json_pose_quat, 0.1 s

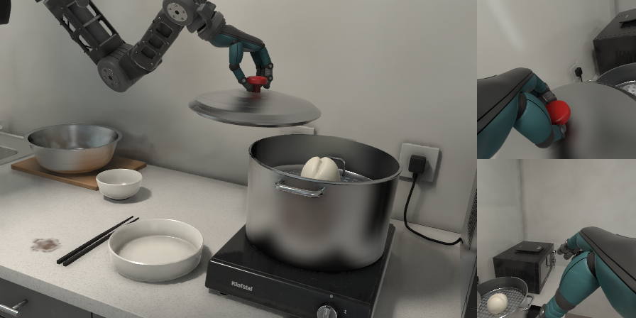R 588 -144 514, 36 61 -71, 91 -7 40, 96, tips 15 -12 123, 21 106 124, 4 106 125, -13 107 122. L 620 279 331, 30 1 -95, -60 -78 -20, 17, tips 15 -34 121, 19 -73 125, 4 -59 123, -13 -62 121. Camera 1001 -651 501, -38 87 -32, 91 42 6
{"right": {"position": [0.588, -0.144, 0.514], "rotation": [0.081, -0.629, -0.677, -0.373], "gripper": 0.096, "thumb": [0.015, -0.012, 0.123], "index": [0.021, 0.106, 0.124], "middle": [0.004, 0.106, 0.125], "ring": [-0.013, 0.107, 0.122]}, "left": {"position": [0.620, 0.279, 0.331], "rotation": [0.055, -0.932, 0.329, -0.144], "gripper": 0.017, "thumb": [0.015, -0.034, 0.121], "index": [0.019, -0.073, 0.125], "middle": [0.004, -0.059, 0.123], "ring": [-0.013, -0.062, 0.121]}}

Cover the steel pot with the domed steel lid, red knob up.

{"left": {"position": [0.675, 0.251, 0.333], "rotation": [0.044, -0.911, 0.381, -0.150], "gripper": 0.002, "thumb": [0.020, -0.062, 0.110], "index": [0.020, -0.038, 0.111], "middle": [0.005, -0.055, 0.120], "ring": [-0.013, -0.063, 0.121]}}
